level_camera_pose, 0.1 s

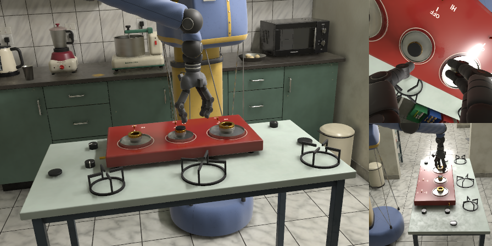R 18 482 1397, 0 100 0, 80 1 60, 77, tips 0 -51 177, 15 49 178, -15 49 178. Base. Camera 632, -2 34 94, 100 5 0
R504620599500600500580501560077t500500500i500500500m500500500 B500500500

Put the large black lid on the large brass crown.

R517621600500600500579500561077
